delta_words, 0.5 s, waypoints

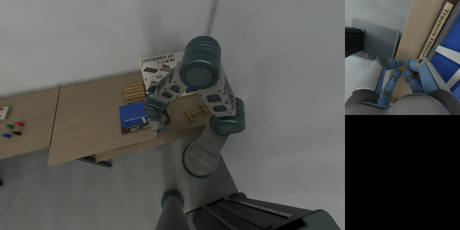R -85 727 294, 0 100 0, 19 0 98, 9, tips 0 -15 156, 14 0 157, 0 14 157, -15 0 157. Base. Head -17 62. Camera 785, 0 88 47, 100 0 0

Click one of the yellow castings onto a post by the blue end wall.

R left 110 up 60 near 20 ccw 12 close 9t500520487i467500476m500466475r534500476 B500500500 E501500
